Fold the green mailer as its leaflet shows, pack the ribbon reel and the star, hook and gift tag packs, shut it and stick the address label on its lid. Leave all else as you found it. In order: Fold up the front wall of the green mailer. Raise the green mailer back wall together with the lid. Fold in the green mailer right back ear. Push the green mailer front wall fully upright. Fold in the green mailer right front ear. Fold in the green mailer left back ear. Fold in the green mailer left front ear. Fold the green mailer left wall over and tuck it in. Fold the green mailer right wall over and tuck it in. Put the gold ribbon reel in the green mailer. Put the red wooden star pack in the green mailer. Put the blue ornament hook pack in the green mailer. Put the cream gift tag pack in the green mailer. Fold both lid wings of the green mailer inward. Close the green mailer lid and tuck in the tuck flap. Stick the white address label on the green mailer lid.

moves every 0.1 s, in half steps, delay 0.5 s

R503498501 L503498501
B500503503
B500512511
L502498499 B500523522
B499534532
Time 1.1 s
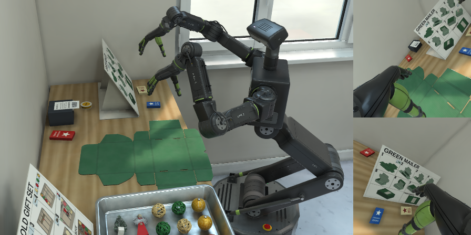C530 R477675713500600500402500518096t515488623i521606624m504606625r487607622l472604602e553658755 L496679617500600500598500482096t515512623i521394624m504394625r487393622l472396602e543689571

B498544540
B498551546
B498555551
B498558554
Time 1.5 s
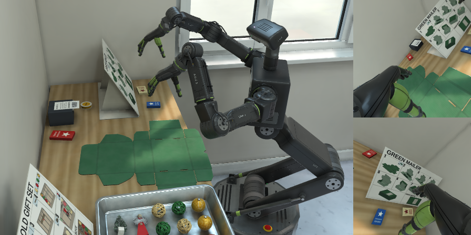C530 R476675708500600499401500516096t515488623i521606624m504606625r487607622l472604602e552658752 L497679612500600499599500484096t515512623i521394624m504394625r487393622l472396602e544689568

B497557553
B497553549
B498548544
B499540537
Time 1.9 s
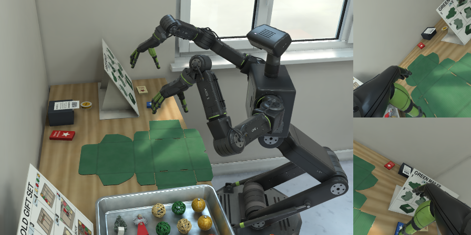C530 R471675668500600500400500503096t515488623i521606624m504606625r487607622l472604602e542658726 L503679576500600500600500497096t515512623i521394624m504394625r487393622l472396602e555689542

B499530528
B500519518
B500508508
hold
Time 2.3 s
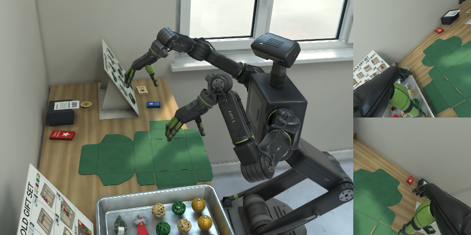C530 R471675625500600501401500489096t515488623i521606624m504606625r487607622l472604602e532658689 L516679539500600501599500511096t515512623i521394624m504394625r487393622l472396602e575689509

R501498506
hold
hold
hold
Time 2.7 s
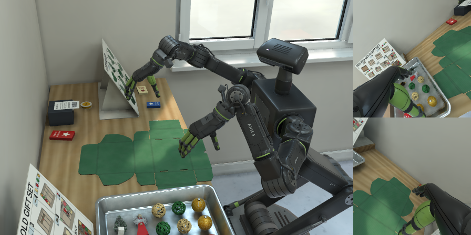C530 R475675599500600501402500481096t515488623i521606624m504606625r487607622l472604602e530658668 L527679517500600501598500519096t515512623i521394624m504394625r487393622l472396602e587689492

hold
hold
hold
hold
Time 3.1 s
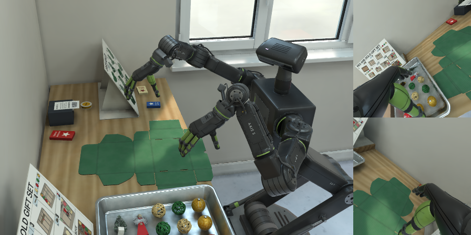C530 R475675599500600500402500480096t515488623i521606624m504606625r487607622l472604602e530658667 L527679517500600500598500520096t515512623i521394624m504394625r487393622l472396602e588689492

hold
hold
Re496496502 Le505498497
R502500504e496492504 L502500504e509496496
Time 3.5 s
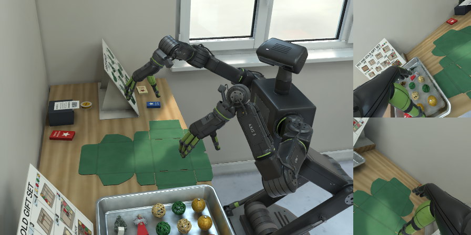C530 R475675599500600500402500480096t515488623i521606624m504606625r487607622l472604602e530658667 L527679517500600500598500520096t515512623i521394624m504394625r487393622l472396602e588689492

Re493490508 Le513492494
Re493490508 Le514490493
Re491484509 Le516488492
Re492484511 Le519486493
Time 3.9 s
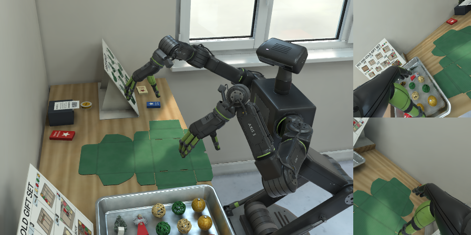C530 R475675599500600500402500480096t515488623i521606624m504606625r487607622l472604602e530658667 L527679517500600500598500520096t515512623i521394624m504394625r487393622l472396602e588689492

Re492482511 Le521482492
Re491482509 Le521482492
Re491480509 Le523480493
Re491480509 Le523478493
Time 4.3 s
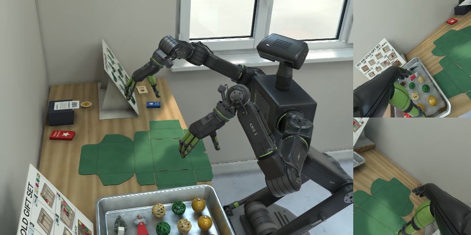C530 R475675599500600500402500480096t515488623i521606624m504606625r487607622l472604602e529656668 L527679517500600500598500520096t515512623i521394624m504394625r487393622l472396602e591687491

Re491480509 Le523476493
Re493478508 Le526474494
Re493480508 Le524474495
Re494480505 Le524472495
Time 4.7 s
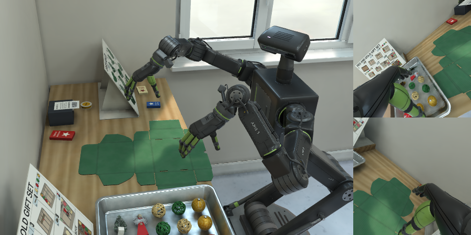C530 R475675599500600500402500480096t515488623i521606624m504606625r487607622l472604602e527652671 L527679517500600500598500520096t515512623i521394624m504394625r487393622l472396602e595683489

Re494480505 L501496502e522472495
Re496484504 Le519478497
R501496502e496486502 Le514482497
Re498492501 Le511486499
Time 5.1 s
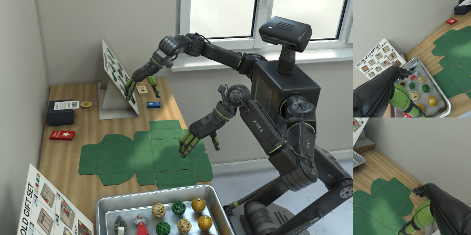C530 R475675599500600500402500480096t515488623i521606624m504606625r487607622l472604602e525647673 L527679517500600500598500520096t515512623i521394624m504394625r487393622l472396602e600678487

R502494504 L504494503
Re499496498 Le503496501
hold
L501496502
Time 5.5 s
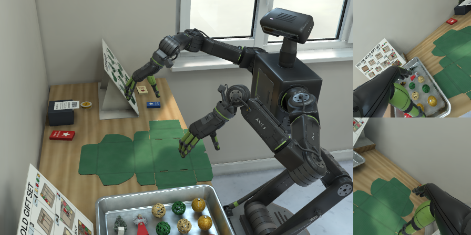C530 R475675599500600500402500480096t515488623i521606624m504606625r487607622l472604602e524643675 L527679517500600500598500520096t515512623i521394624m504394625r487393622l472396602e605672486

L501498502
hold
hold
R503498501
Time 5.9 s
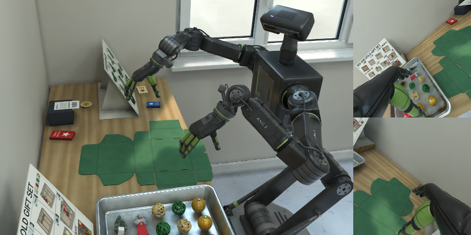C530 R475674599500600500402500480096t515488623i521606624m504606625r487607622l472604602e524642676 L528679517500600500598500520096t515512623i521394624m504394625r487393622l472396602e606670486

Re499498498 L501498502e504494500
R502500504e498492501 Le508488498
Re497488504 Le513480498
Re496486502 Le517476498
Re495484503 Le519472497
Re495482503 L502500504e520468499
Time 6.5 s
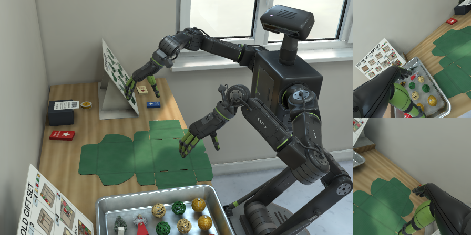C530 R475675599500600500402500480096t515488623i521606624m504606625r487607622l472604602e524642676 L527679517500600500598500520096t515512623i521394624m504394625r487393622l472396602e606670486

Re496480502 Le520466499
Re496482502 Le517466498
Re496482502 L504496503e515468499
Re497482499 Le513470500
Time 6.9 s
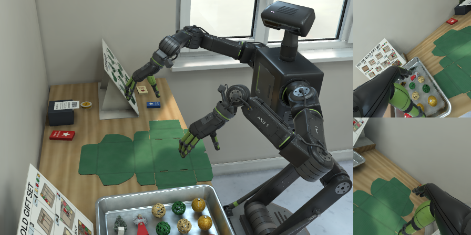C530 R475675599500600500402500480096t515488623i521606624m504606625r487607622l472604602e523639676 L527679517500600500598500520096t515512623i521394624m504394625r487393622l472396602e609666486

R501496502e497486499 Le509474500
hold
Re499492498 Le503488501
hold
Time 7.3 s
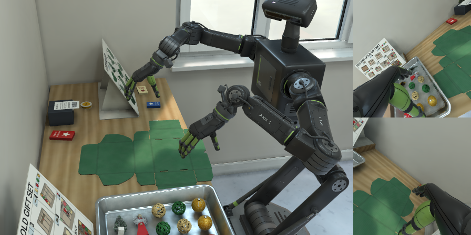C530 R475675599500600500402500480096t515488623i521606624m504606625r487607622l472604602e522635677 L527679517500600500598500520096t515512623i521394624m504394625r487393622l472396602e613659485

R504494503
hold
hold
hold
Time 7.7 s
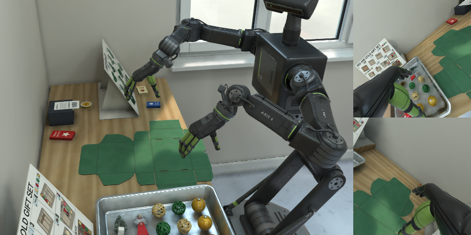C530 R474675599500600500402500480096t515488623i521606624m504606625r487607622l472604602e522632678 L527679517500600500598500520096t515512623i521394624m504394625r487393622l472396602e615653485

hold
R504500500497500499500
R512506492490502494500
R522514482482502487500
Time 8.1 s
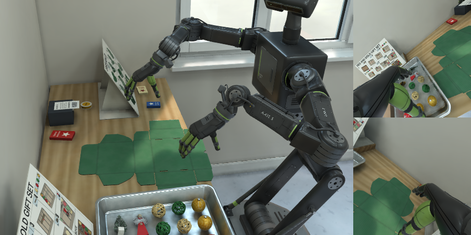C530 R475675599500600500402500480096t515488623i521606624m504606625r487607622l472604602e522631678 L527679517500600500598500520096t515512623i521394624m504394625r487393622l472396602e616652485

R536520473472504480500e499516507
R547524465463508471500e500518513
R559522457454510463500e500526518
R570518452447514453500e501534524
R579510449442520442500e502542526
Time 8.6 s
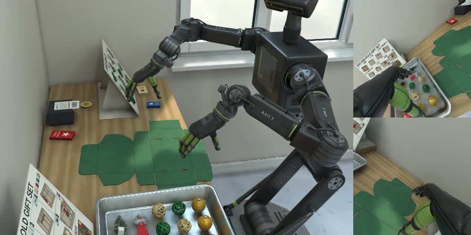C530 R476675598502600497402502481096t515488623i521606624m504606625r487607622l472604602e522632678 L527679517500600500598500520096t515512623i521394624m504394625r487393622l472396602e616652485

R584494449437526433500e504544530
R586478452435532421500e507548532 Le498500501
R580462460435536407500e511552535
R566440471434542396500e514550538
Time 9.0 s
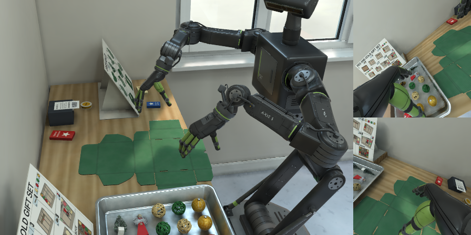C530 R488681587525591466404521484096t515488623i521606624m504606625r487607622l472604602e522637681 L527679517500600500598500520096t515512623i521394624m504394625r487393622l472396602e615653485

R546438488438546386500e518556540
R525432505440546376500e522554543
R504434521442544368500
R485444537445544360500
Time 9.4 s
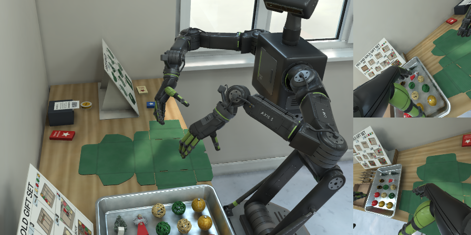C530 R507677574550542425423562483096t515488623i521606624m504606625r487607622l472604602e522646688 L527679517500600500598500520096t515512623i521394624m504394625r487393622l472396602e615653485

R470464551450542355500
R462488562451540354500
R456514569453538353500
R461542573456536359500
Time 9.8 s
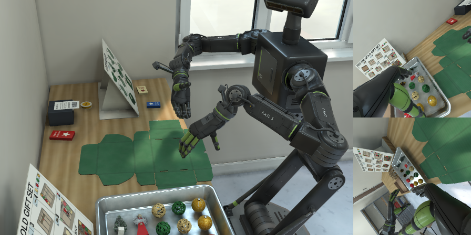C530 R514661571522466409487592463096t515488623i521606624m504606625r487607622l472604602e526656697 L527679517500600500598500520096t515512623i521394624m504394625r487393622l472396602e615653485

R473566576459538361500
R489582577462538367500e541528537
R506590575465540377500
R521594572469540386500e537518533
